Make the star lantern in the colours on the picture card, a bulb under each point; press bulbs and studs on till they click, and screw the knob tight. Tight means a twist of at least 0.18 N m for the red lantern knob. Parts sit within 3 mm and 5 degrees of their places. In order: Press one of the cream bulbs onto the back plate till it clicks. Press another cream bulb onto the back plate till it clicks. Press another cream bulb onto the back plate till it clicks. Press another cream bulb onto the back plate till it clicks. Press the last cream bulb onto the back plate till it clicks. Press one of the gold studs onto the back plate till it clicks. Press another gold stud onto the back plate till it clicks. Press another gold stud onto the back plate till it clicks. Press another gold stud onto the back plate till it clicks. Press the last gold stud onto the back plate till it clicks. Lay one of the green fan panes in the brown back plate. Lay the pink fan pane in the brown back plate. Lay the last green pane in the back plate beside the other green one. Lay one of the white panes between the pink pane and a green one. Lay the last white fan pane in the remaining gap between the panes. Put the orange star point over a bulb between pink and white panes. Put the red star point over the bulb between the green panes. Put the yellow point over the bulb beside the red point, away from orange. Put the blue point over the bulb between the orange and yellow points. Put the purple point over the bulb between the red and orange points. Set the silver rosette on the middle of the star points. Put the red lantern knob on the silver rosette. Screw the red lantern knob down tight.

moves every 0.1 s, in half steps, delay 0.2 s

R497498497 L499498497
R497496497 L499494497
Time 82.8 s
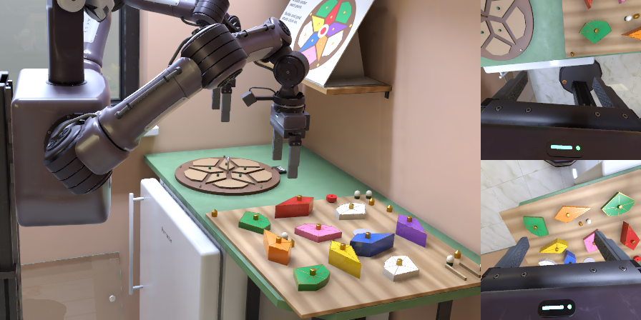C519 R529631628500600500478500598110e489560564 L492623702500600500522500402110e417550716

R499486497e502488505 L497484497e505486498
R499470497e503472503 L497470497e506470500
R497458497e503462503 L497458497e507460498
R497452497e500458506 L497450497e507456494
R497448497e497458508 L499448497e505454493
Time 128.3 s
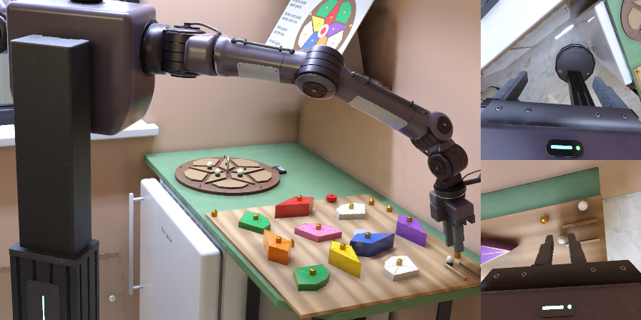C519 R630677634523597508529501404024e543577628 L385589750500600500596500473110e321517706

hold
hold
hold
hold
R496496500
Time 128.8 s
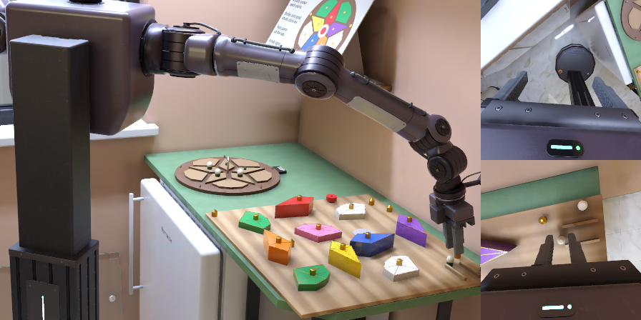C519 R630678633523597507529500404024e543577629 L385589750500600500596500473110e321517706

R496496500
hold
hold
R496500499
R492510497
R486518497
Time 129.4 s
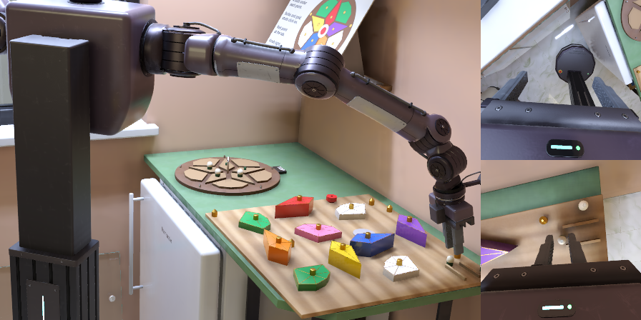C519 R630678634524597507529500404024e543577629 L385589750500600500596500473110e321517706

R489520496
R491518495
R494514498
R494512498500500500476
R496508499
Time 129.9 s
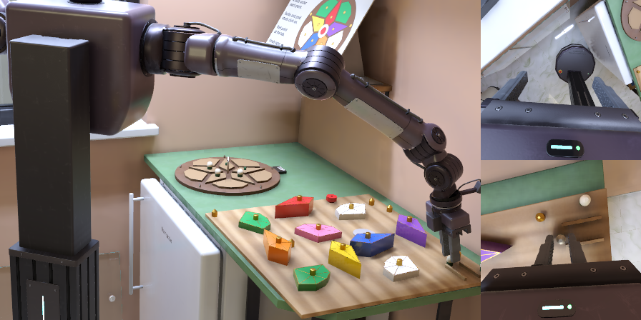C519 R629683633524597507529500404024e543578629 L385589750500600500596500473110e321517706

R496502500
R496498499
hold
hold
hold
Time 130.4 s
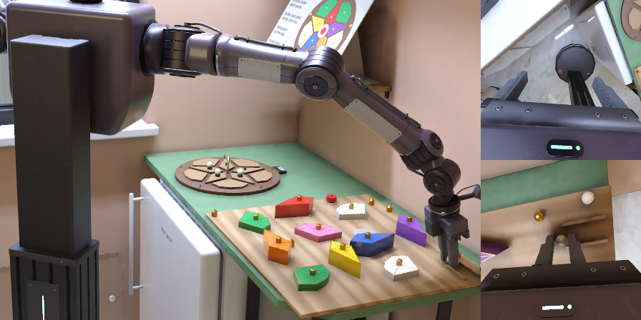C519 R628686633523597507529500404016e544578631 L385589750500600500596500473110e321517706

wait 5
R494496498
hold
hold
hold
R497476501
R494456504
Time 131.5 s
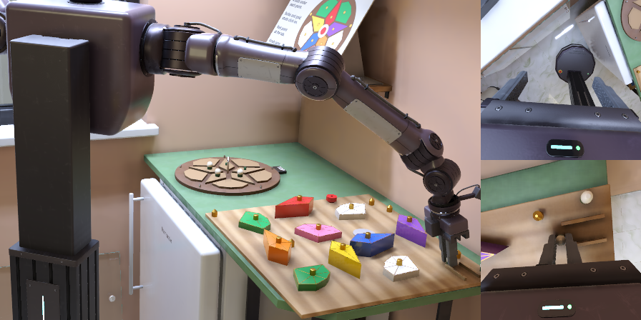C519 R628686633523597507529500404015e543578631 L385589750500600500596500473110e321517706

R476452519502502501500
R459456542
R445468563
R435480578
R433490584
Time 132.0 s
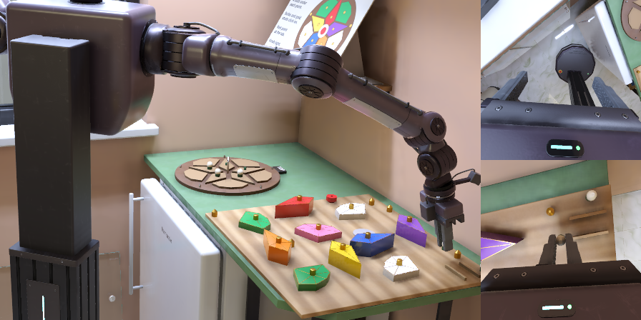C519 R624677638524597508528501404015e540576621 L385589750500600500596500473110e321517706

R435494583
R435498583500498500500
R431500581
R428500580
R425498577
